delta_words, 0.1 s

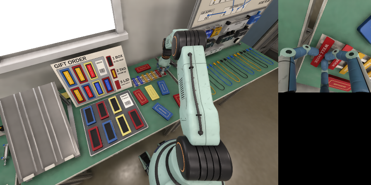R 193 681 673, 0 100 1, -92 0 -39, 16, tips 0 -24 133, 4 6 131, -14 8 130. Base. Head -28 56. Camera 1516, 0 83 56, 100 0 0

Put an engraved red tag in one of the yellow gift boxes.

R up 3 close 15t500505497i499495498m501500500
